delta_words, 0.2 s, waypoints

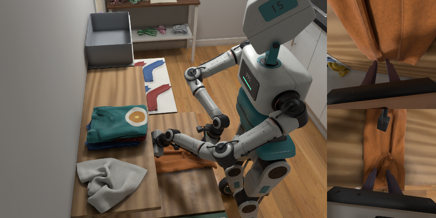R 186 1199 1024, -31 95 9, -2 -10 99, 34. L -121 1213 1040, -65 73 23, -1 30 -96, 31. Base. Camera 2006, 0 66 75, 100 0 0

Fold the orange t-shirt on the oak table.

R right 1 near 4 tipnear 3 ccw 2 tipleft 1 open 9 L up 1 near 2 tipnear 7 cw 2 open 7 B500500500
